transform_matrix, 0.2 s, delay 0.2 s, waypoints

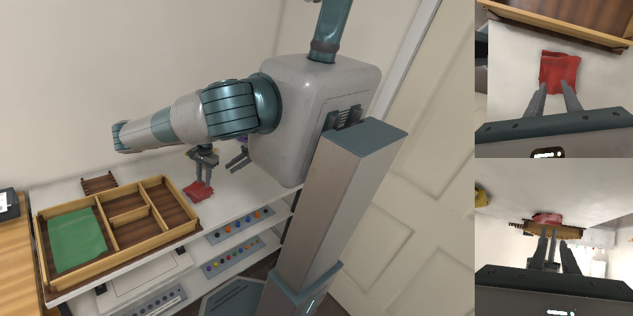R 459 -114 100, 1 94 -34, -100 1 0, 30. L 479 22 54, -3 0 -100, 93 37 -3, 37. Base. Camera -319 550 855, 62 -56 -56, -60 -79 12
right matrix: 0.001 -1.000 0.006 0.459 -0.343 0.006 0.939 -0.114 -0.939 -0.003 -0.343 0.100; gripper: 0.030
left matrix: -0.372 0.928 -0.026 0.479 0.928 0.373 -0.003 0.022 0.007 -0.026 -1.000 0.054; gripper: 0.037
base: 0.000 0.000 0.000

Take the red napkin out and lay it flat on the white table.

right matrix: -0.009 -1.000 0.012 0.459 -0.341 0.014 0.940 -0.114 -0.940 0.004 -0.342 0.100
left matrix: -0.535 0.844 -0.019 0.466 0.845 0.536 0.003 0.008 0.012 -0.014 -1.000 0.046; gripper: 0.032
base: 0.000 0.000 -0.001
